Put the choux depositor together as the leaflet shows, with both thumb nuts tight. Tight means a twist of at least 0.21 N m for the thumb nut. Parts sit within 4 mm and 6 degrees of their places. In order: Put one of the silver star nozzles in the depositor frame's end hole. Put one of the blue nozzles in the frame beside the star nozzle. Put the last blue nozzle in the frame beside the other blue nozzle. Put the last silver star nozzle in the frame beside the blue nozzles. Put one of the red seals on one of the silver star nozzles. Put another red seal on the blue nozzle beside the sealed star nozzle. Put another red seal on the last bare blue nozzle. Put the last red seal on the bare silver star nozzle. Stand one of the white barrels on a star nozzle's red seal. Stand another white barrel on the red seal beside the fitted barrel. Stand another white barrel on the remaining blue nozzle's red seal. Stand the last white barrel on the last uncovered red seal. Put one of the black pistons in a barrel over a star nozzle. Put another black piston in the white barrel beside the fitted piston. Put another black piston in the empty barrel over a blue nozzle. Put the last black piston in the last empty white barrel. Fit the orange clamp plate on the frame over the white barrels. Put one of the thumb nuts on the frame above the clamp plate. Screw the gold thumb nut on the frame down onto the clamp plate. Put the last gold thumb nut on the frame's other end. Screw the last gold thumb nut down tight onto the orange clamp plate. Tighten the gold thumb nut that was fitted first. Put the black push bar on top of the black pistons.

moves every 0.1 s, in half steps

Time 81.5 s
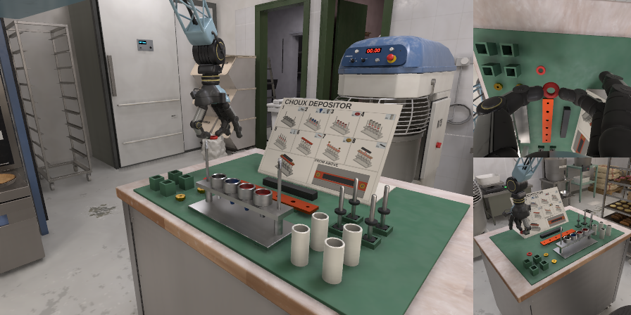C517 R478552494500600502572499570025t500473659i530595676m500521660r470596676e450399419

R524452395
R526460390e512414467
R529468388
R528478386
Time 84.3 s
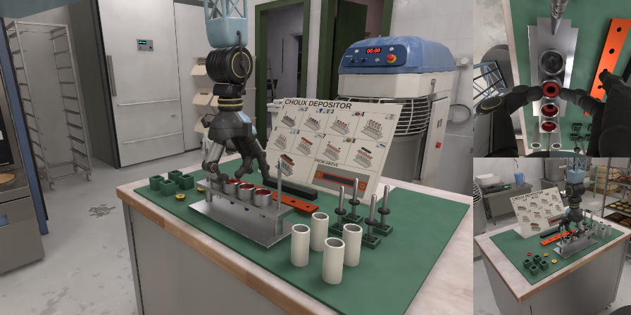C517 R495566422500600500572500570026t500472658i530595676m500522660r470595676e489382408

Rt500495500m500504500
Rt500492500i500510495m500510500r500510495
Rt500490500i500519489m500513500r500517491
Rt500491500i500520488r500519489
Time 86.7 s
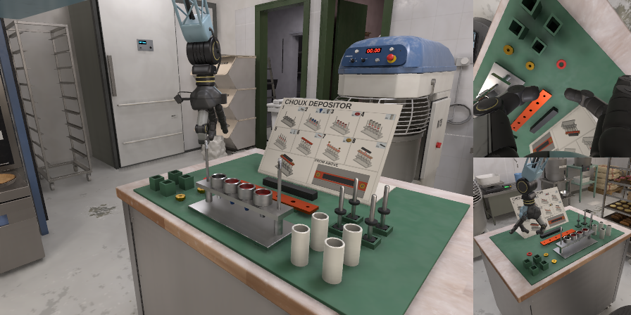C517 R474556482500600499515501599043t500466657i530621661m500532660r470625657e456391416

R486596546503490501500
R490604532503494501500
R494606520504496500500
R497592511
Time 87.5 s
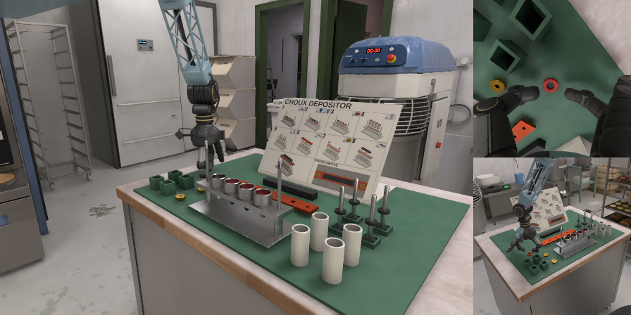C517 R472585489500600500511500599043t500466657i530621660m500532660r470625657e456422423

hold
Ri500503497
R500502500
R499508498
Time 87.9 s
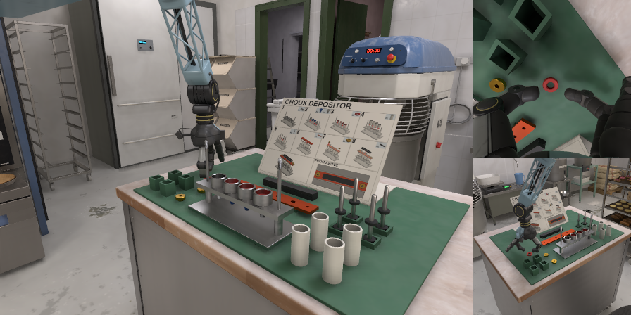C517 R472585489500600500511500599043t500466657i530625657m500532660r470625657e457421423

R498516497t500503501m500498500
R499524498t500506501m500495500
R500528500t500509500m500491500
R502520499t500511500m500489500
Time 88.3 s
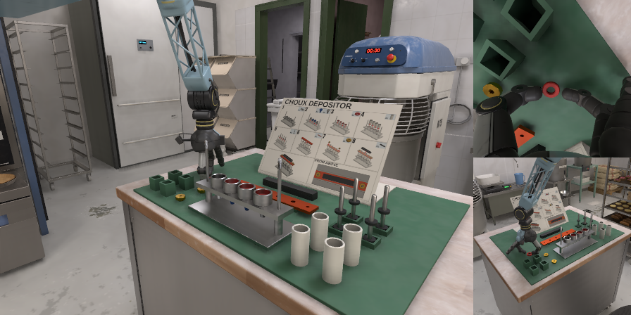C517 R472590489500600500511500599030t500472658i530625656m500526660r470625657e457425424

Rt500510500m500489500
R500498500500500500500t500499499i500498502m500498498r500499501
Rt500499498i500494505m500496497r500496503
Rt500502497i500493506m500494496r500495504
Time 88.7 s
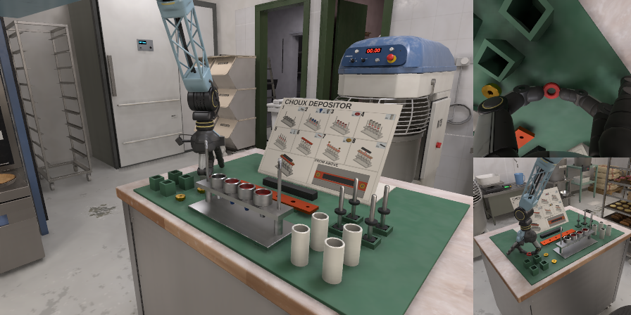C517 R472590489500600500511500599025t500474658i530622659m500522659r470622659e457426424

Rt500504498i500493506m500494498r500494505
Ri500492506r500492506
R502500499t500505498i500493505m500493498r500492506
Ri500494504m500492497r500492506
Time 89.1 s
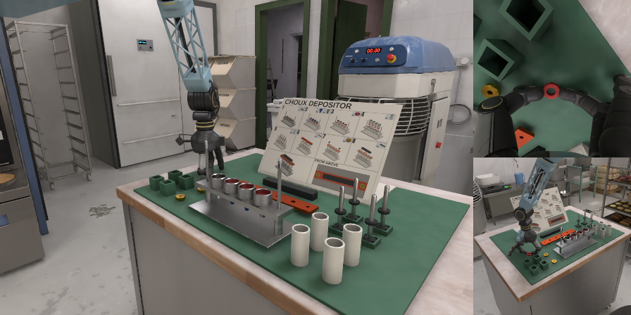C517 R472590489500600500511500599025t500474658i530615665m500522660r470615665e457426424

Rt500506497i500492505r500492505
Rt500507497i500492505m500491496r500492505
Ri500492505m500490496r500492505
Rt500508496i500492505m500489495r500492505
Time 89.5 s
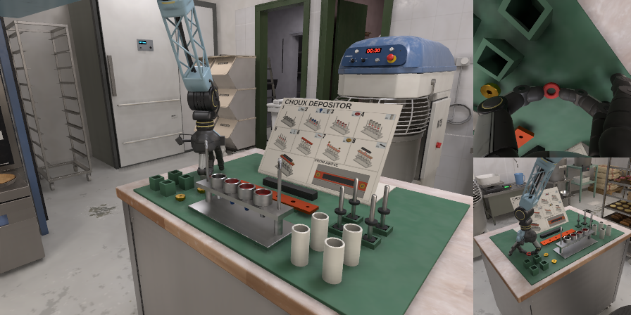C517 R472590489500600501511499599025t500474658i530611667m500522660r470611668e457426424

R501500497
R500496496i500492505m500488495r500492505
R500478496i500492505r500492505
R500450496i500492505r500492505
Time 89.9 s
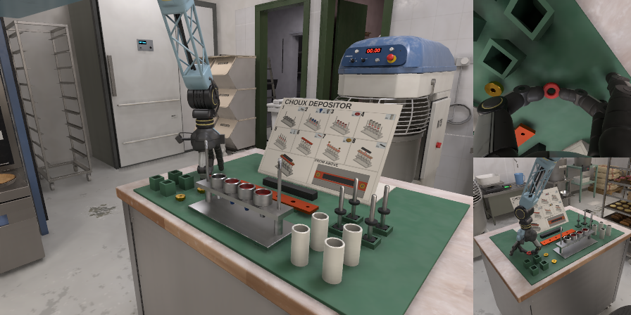C517 R472587489500600501511499599025t500474658i530604672m500522660r470604672e457424424

R501418494i500492504r500492504
R503396489498504501500
R506388480498508501500i500495502
R508388471498512501500i500496502r500496501
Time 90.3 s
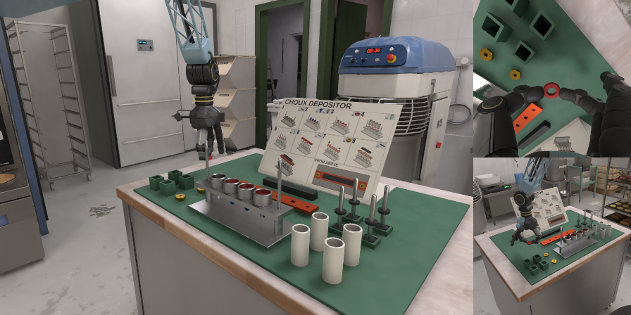C517 R473566486500600501514499599025t500474658i530597675m500522660r470597675e457406421

R510394459497518499500e487396468
R514400447497526499500e482398464
R515414437498532501500e484408463
R515430437498536501500e489420464
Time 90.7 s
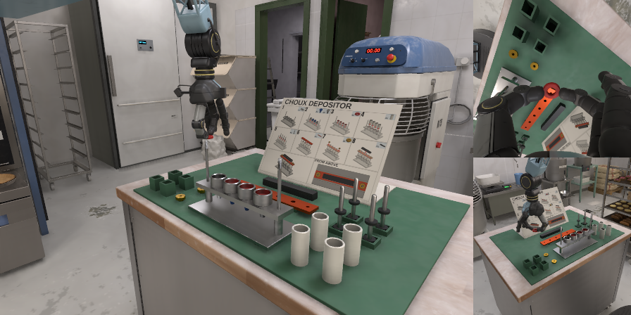C517 R475549477500600501529499596025t500474658i530595676m500522660r470594676e455385414

R515450437497538499500
R515462441497540499500
R515472441498540501500
R513478442498540501500
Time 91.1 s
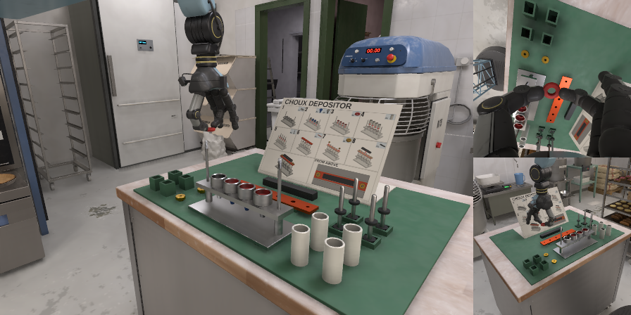C517 R478540463500600501557499582025t500474658i530594677m500522660r470594676e454373408

R513484442498538501500
R513488445497538499500
R514490444499538498500
R513494442500538500500
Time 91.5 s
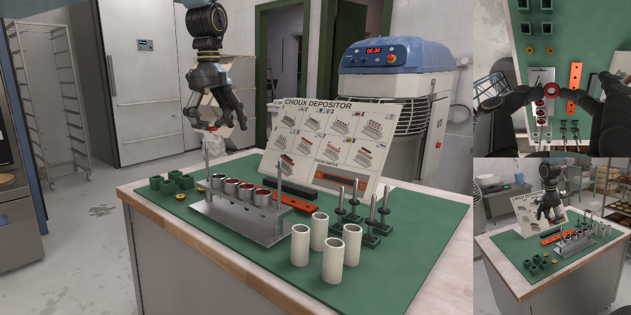C517 R481538453500600500575500566025t500474658i530594677m500522660r470594676e453367404

R515498437498540501500
R517504433498540501500
R519524432497536499500
R517548433500530500500
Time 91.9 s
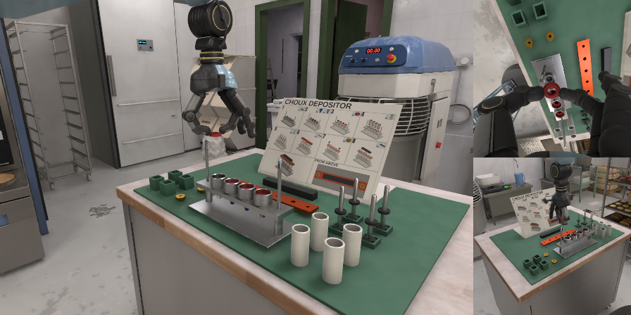C517 R484540438500600500591500541025t500474658i530594677m500522660r470594676e456364402

R514574444500522500500
R510594463500514500500
R504594483
R500574496
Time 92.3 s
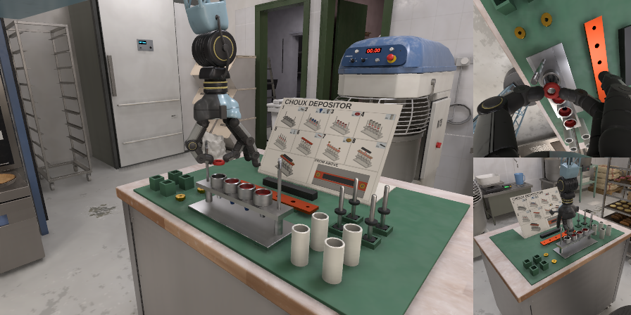C517 R486556431500600500594500533025t500474658i530594677m500522660r470594676e467375409

R500544500500500500500
R499518498
hold
hold
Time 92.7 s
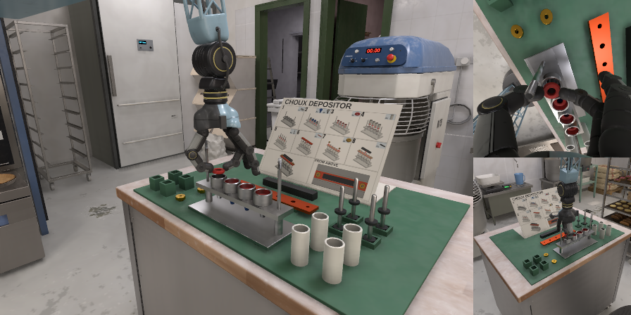C517 R486562431500600499594500533025t500474658i530594677m500522660r470594676e470380411

hold
R502504499
R502510499503500501500
R500516500
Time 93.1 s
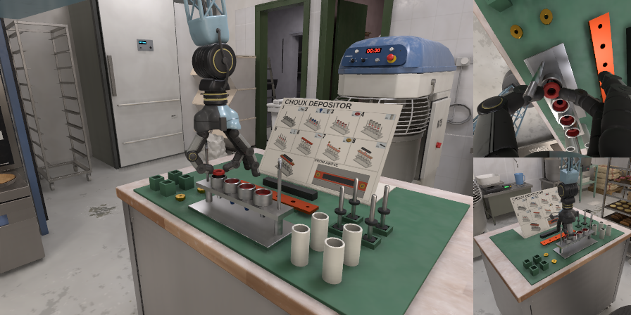C517 R486563431500600500594500533025t500474658i530594677m500522660r470594676e471381411

R502516499t500506498m500490496
R500510500t500502499m500497499
R500506500t500499500m500501500
R500502500
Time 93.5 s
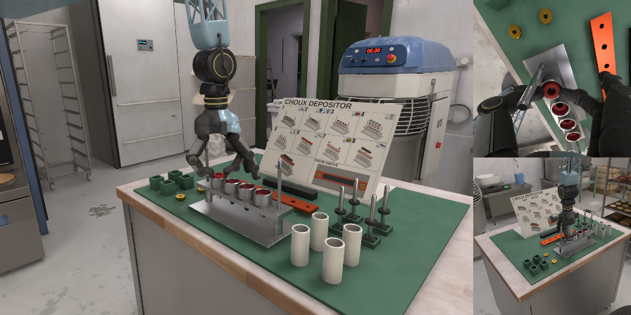C517 R486566432500600501594500533025t500474658i530594677m500522660r470594676e473383412

Rt500498500m500502500
Rt500498500
Rt500496500i500504498m500505500r500504498
Rt500494500i500513494m500509500r500512494
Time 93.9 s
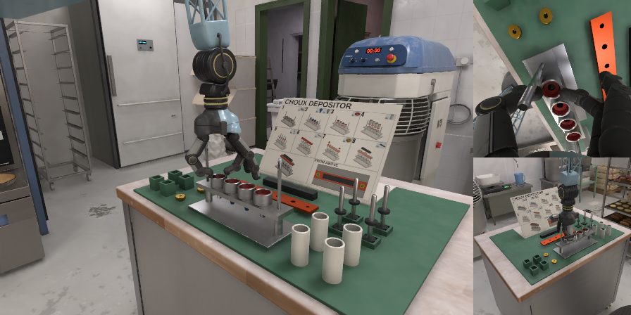C517 R486566432500600501594500533030t500471658i530596676m500525660r470596675e473383412

Rt500494500i500517491m500512500r500516491
Ri500516490m500509500r500520488
Ri500512491m500502500
Ri500512491m500498500r500510493
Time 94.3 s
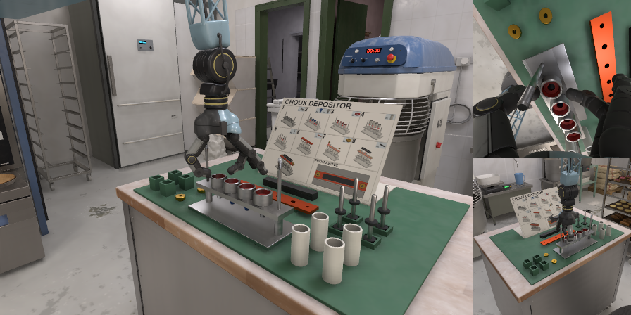C517 R486566432500600501594500533044t500467658i530615664m500534660r470617663e474383412

R500494500i500510492r500508494
R500482500i500507494r500507495
R500472500
R499468498i500504496
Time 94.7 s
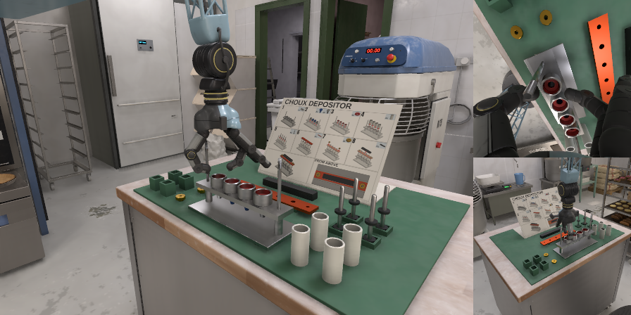C517 R486562431500600501595500533043t500466658i530621660m500532660r470625657e472380411

R500474500
hold
hold
hold
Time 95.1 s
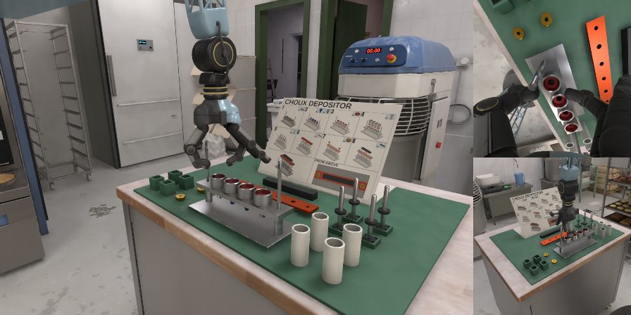C517 R486559432500600501594500533043t500466658i530622660m500532660r470624657e471378409

hold
hold
Rt500494507m500507506
Rt500478517m500525517
Rt500457519m500545518
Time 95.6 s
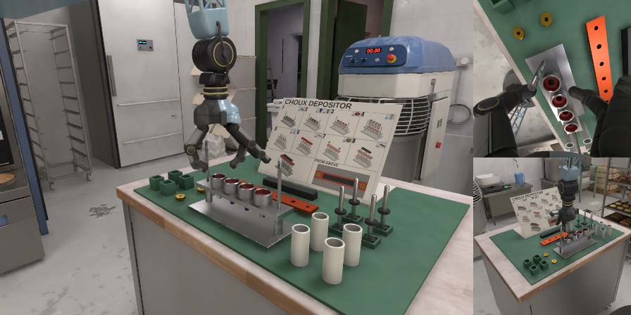C517 R486559432500600501594500533072t500454670i530622660m500548673r470624657e471378409

Rt500451511m500549510
Rt500466503
Rt500482498m500515498
Rt500491498
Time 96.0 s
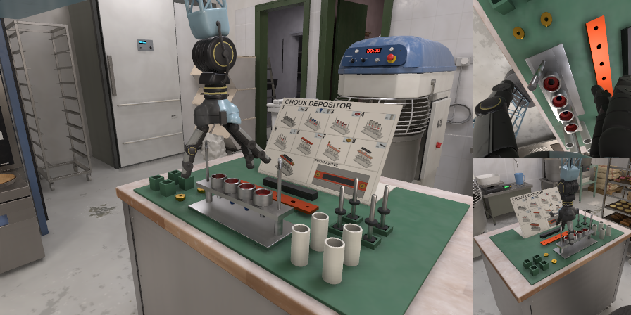C517 R486559432500600501594500533152t500412677i530622660m500590678r470624657e471378409

hold
R501498497t500502499i500503497m500498500
R505496492t500509500m500494500
R512492485t500511500m500491500
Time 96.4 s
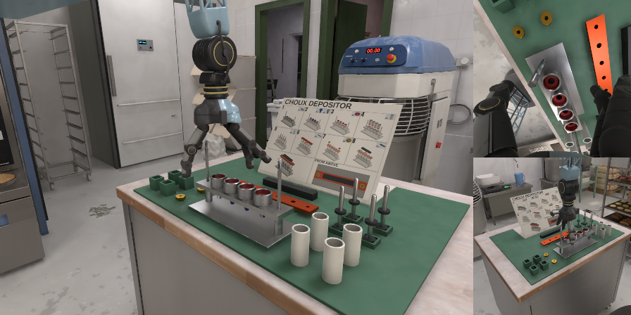C517 R486559431500600501594500533147t500415676i530621660m500586678r470624657e471377409

R521492473t500510500m500490500
R531494462500502500500t500509500m500490500
R539496450m500490500
R545496444t500505499m500490499
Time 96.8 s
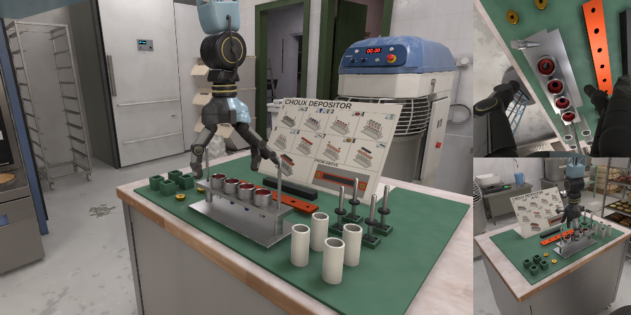C517 R493558423500600501595500532125t500425677i530621661m500573678r470624657e480375406

R546498441498504501500t500505499m500490500
R547500440t500506499m500489500
R546500441500506500500t500507499m500489500
R547500440500506500500t500508500m500488500
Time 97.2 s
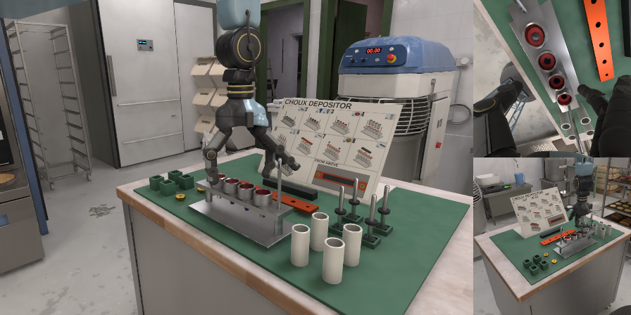C517 R502558411500600500596500529104t500432676i530621661m500559678r470624657e496373401

R547500440500506500500t500508500m500489500
R546500438500506500500t500508500m500489500
R547500440500506500500t500509500m500489500
R546502438500506500500t500509500m500488500
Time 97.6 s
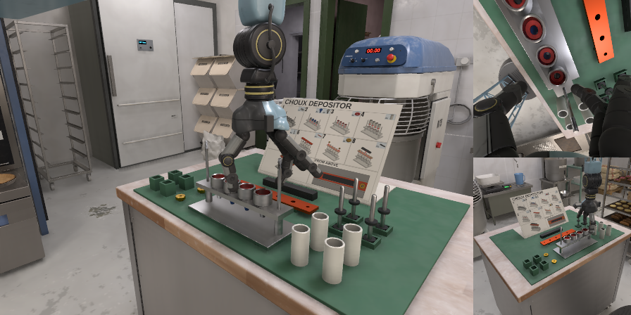C517 R512558398500600500597499525082t500441676i530621661m500546678r470624657e513373393

R547502440500506500500t500509500m500488500
R546502438500506500500t500509500m500488500
R546502441498506501500t500509500m500495500
R546504441498506501500t500510500m500496500e565504450
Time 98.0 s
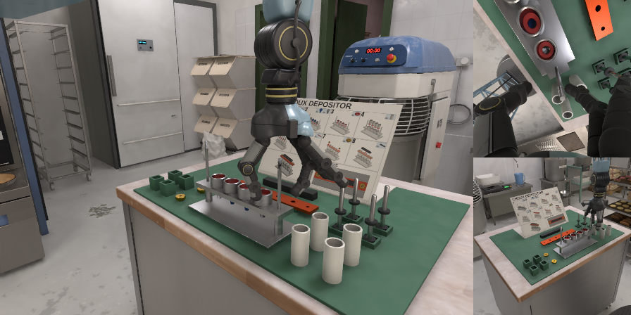C517 R520558388500600500598500522062t500449676i530621661m500535678r470624657e527373383

R546504441500506500500t500511500m500498500e567506444
R547504440500506500500t500512500e564506441
R547504440500506500500t500501500m500498500e558506442
R546506441t500503499i500502498m500492498r500499501e555508445
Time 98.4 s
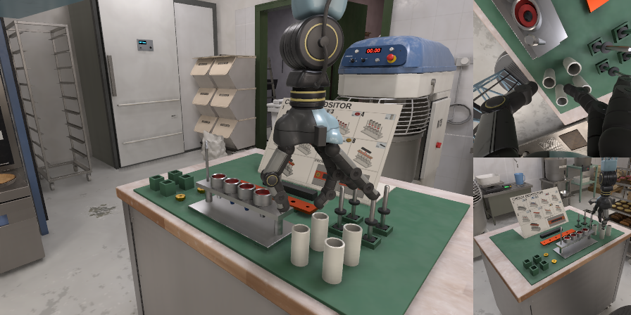C517 R531559374500600500599500517050t500459676i530621661m500532678r470624657e540375371

R545510439500504500500t500502500i500504496m500499500r500500499
R545512439t500505500m500501500
R540514447m500504501r500501499
R535514457t500501500m500499500
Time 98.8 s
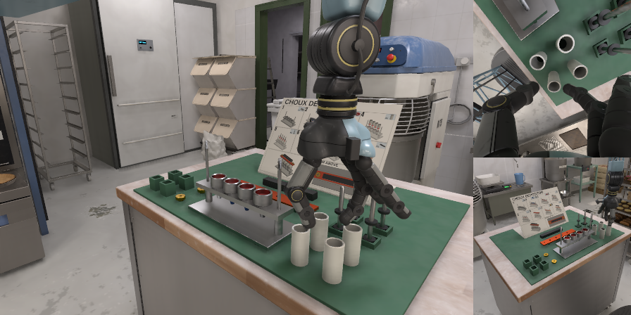C517 R539561364500600500599500516045t500463676i530620661m500531678r470621661e550377360

R523516472t500505499i500502498m500491498r500501499
R514516482t500501500i500505496m500501500r500503497
R505512492t500502500r500504496
Ri500505496r500505496
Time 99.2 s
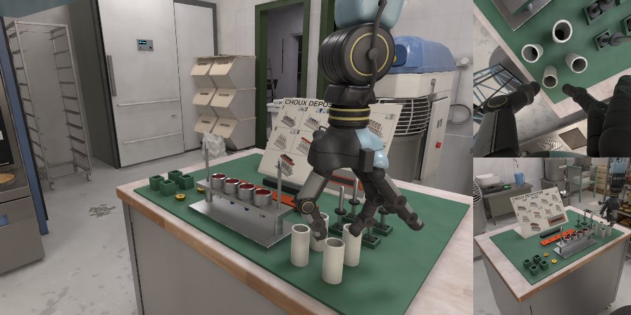C517 R542564360500600500599500516043t500465676i530622659m500531678r470621661e555380356

R500500500i500504496
Ri500502498
hold
R498504501
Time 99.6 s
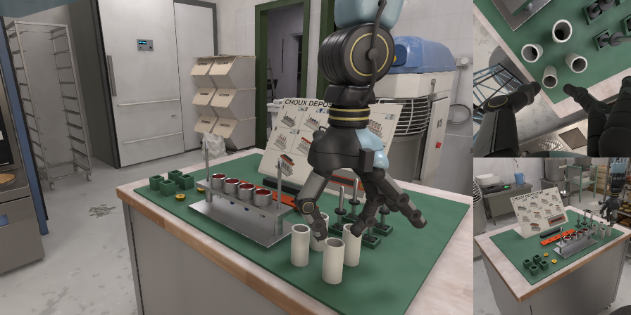C517 R542564360500600500599500516044t500466676i530625657m500532678r470625657e555380356

R495512503499502498500
R492522503
R494530501
R498532501t500503500m500497500
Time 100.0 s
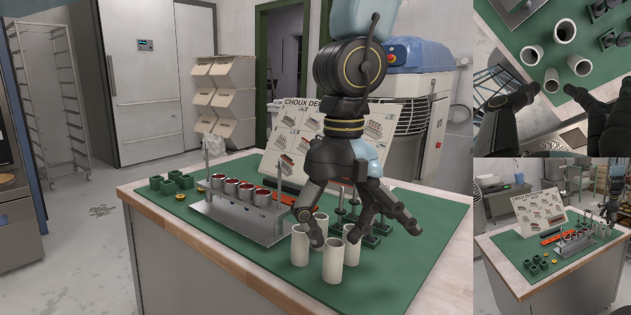C517 R541568360501600500599499515044t500466676i530625657m500532678r470625657e556385358

R500530500t500504500m500496500
R500522500t500504500m500496500
Rt500504500m500496500
R500502500t500504500m500496500
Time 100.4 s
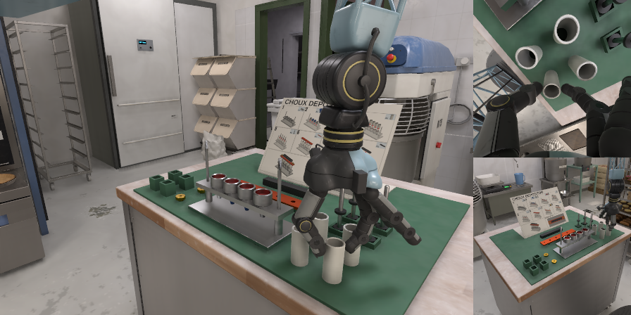C517 R541573360501600500599499515035t500470675i530625657m500528678r470625657e558389358

Rt500504500m500496500
Ri500499501m500495499r500499501
Rt500508498i500494505m500487496r500495504
Rt500513496i500493506m500480493r500493506
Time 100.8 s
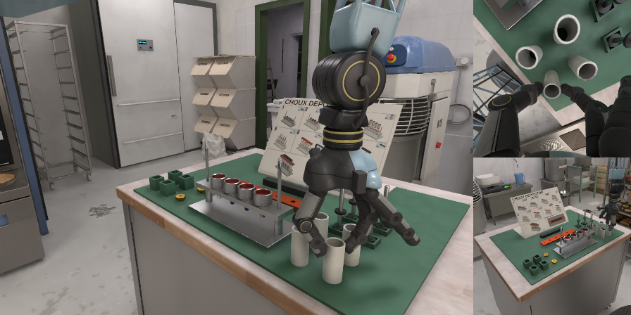C517 R541573360501600500599499515029t500472676i530622660m500525677r470622660e558389358

Ri500492506m500480493r500493506
Rt500515495i500492506m500479493r500492506
Ri500492506r500492506
Ri500492505r500492506
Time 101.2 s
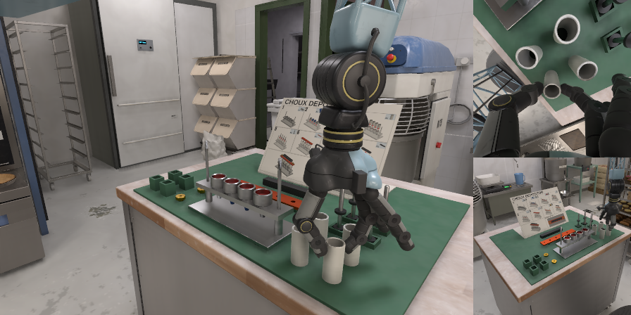C517 R541573360501600500599499515028t500473675i530613666m500524677r470614666e558389358

R500496500i500492505r500492505
R500482500i500492505r500492505
R500462500i500492505r500495503
R498434501t500514496i500492505r500494503
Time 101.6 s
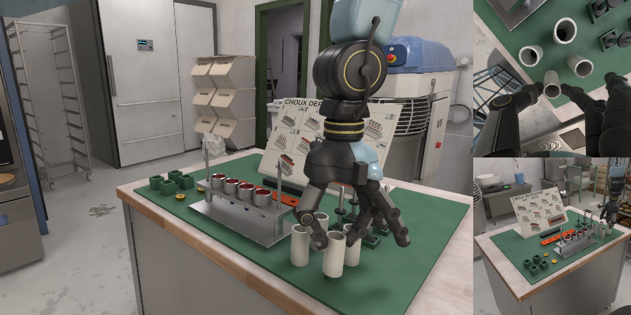C517 R541568360501600500599499515028t500473675i530602673m500524678r470605672e556386358

R498410504500498500500
R492396510
R489390516500496500500t500513496i500499500m500480493r500496502
R484390527500492500500t500512496m500481493r500496502
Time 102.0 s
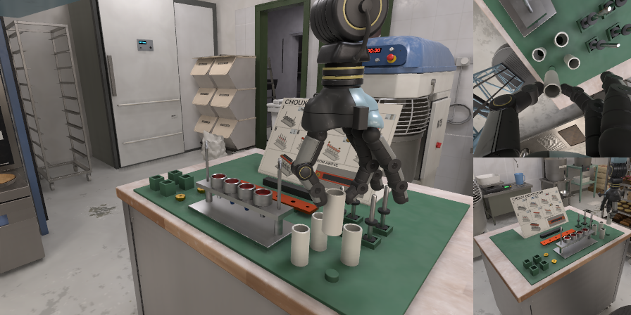C517 R540550362501600500599499516028t500473676i530598675m500524678r470600674e544365357

R477394535498488501500m500482494r500496502
R470404547498484501500t500511496i500498501r500497501
R463414558498478501500i500497501m500483494
R458430569498470501500r500498500
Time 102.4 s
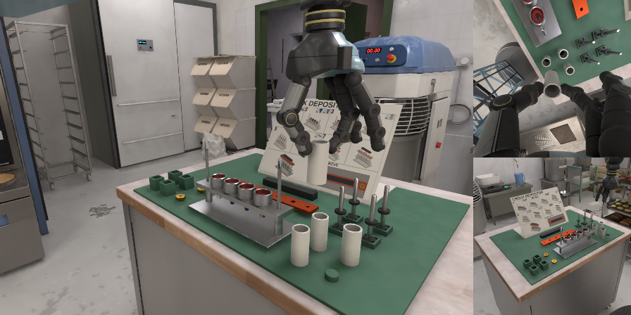C517 R534530371501600501596499527028t500473675i530596676m500524678r470595676e521346361

R450446576498464501500
R448462579498462501500t500512496m500481493
R449476581500462500500
R451492580500462500500
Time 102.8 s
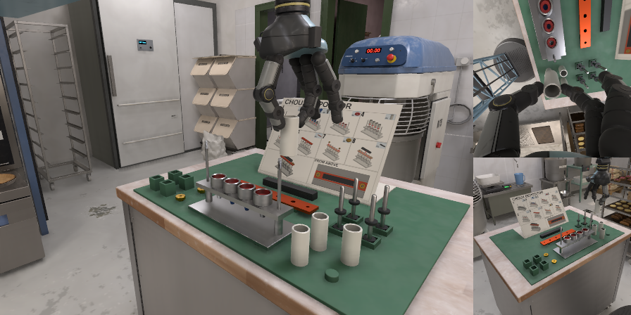C517 R523521388501600500584499554028t500473675i530595676m500524678r470594676e501340368

R452506577500466500500
R455534568500472500500
R465564557500480500500
R477590538500488500500
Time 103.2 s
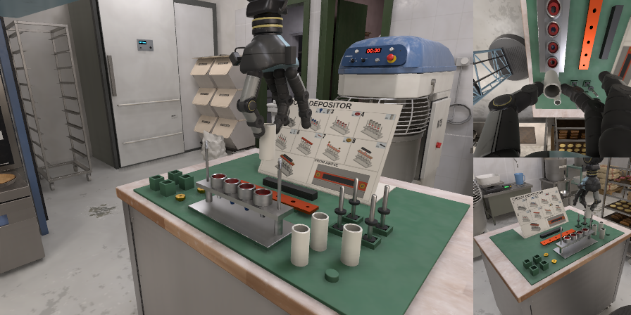C517 R514529401501600500573499568028t500473675i530595676m500524678r470594676e495346379

R488600522
R494586509503498501500
R498562501
R500532500
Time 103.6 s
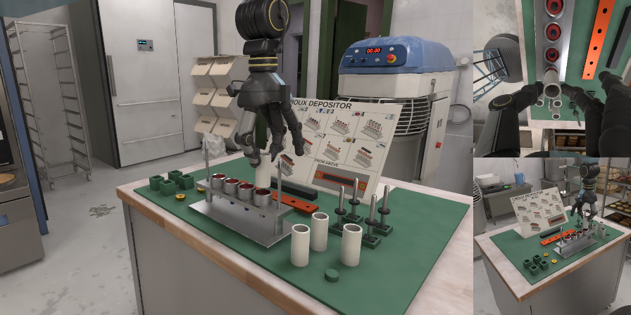C517 R513545403501600500572499570028t500473675i530595676m500524678r470594676e502361389

R501512497
R500502500
hold
hold
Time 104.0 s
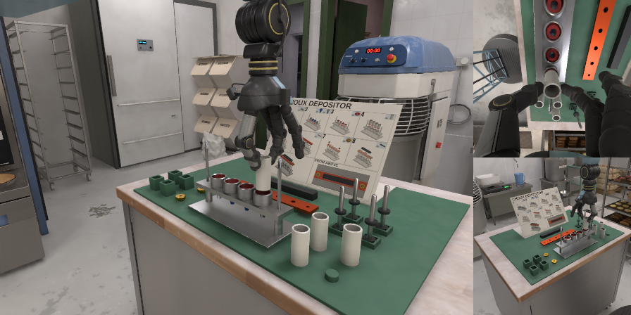C517 R513546403501600501572499569028t500473675i530595676m500524678r470594676e504362390

R499504498
R497508499501500497500
R497516499
R498518501
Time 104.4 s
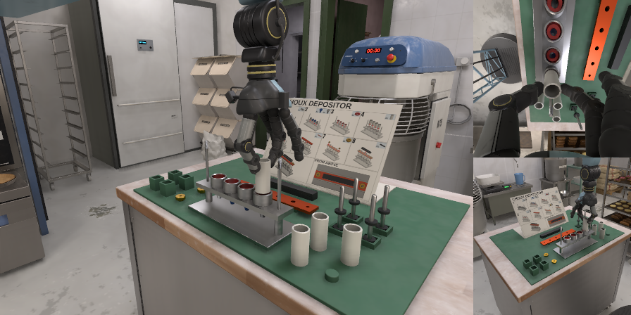C517 R513548403502600501572498569028t500473675i530595676m500524678r470594676e504364391

R500520500
R502518499
hold
R500504500
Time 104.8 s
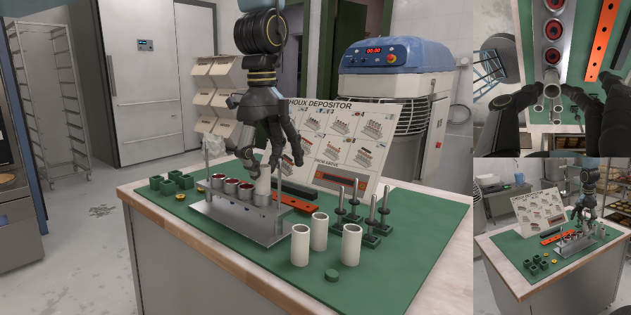C517 R513551403502600501572498569028t500473675i530595676m500524677r470594676e505367393

hold
Rt500513496m500480493
hold
R500500500t500507498m500489497
Rt500499500m500499500
R500498500m500501500
hold
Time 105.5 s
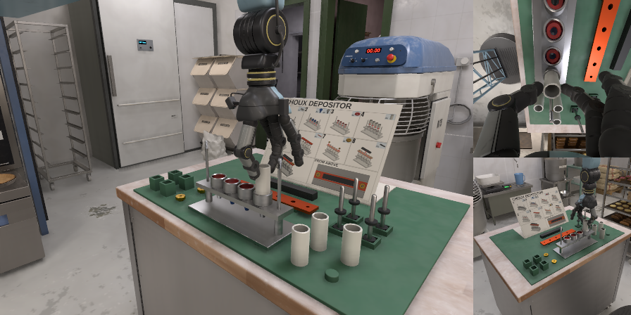C517 R513551403502600501572498569032t500471676i530595676m500526678r470594676e505367392

Rt500499500m500501500
Ri500502499m500501500r500502499
R500486500t500497500m500503500
R500464500t500494500i500512494m500505500r500512494
R507448496i500517491r500516491
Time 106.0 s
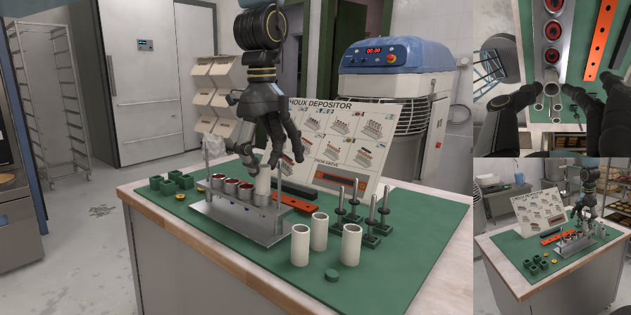C517 R513548403502600501572498569037t500469676i530598674m500529678r470598674e504364391

R518446484i500516490m500503500r500521488
R541458467t500499500i500516489r500514491
R566474452i500513490m500501500r500511492
R583490436r500508494
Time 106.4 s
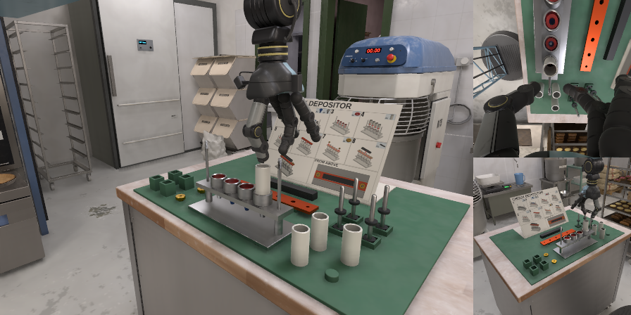C517 R518540399502600501572498569043t500465676i530618663m500532678r470617663e507356383

R591502431499500503500i500504496
R589512431i500504497r500504497
R588524433i500505496
R583538437498500501500i500503497
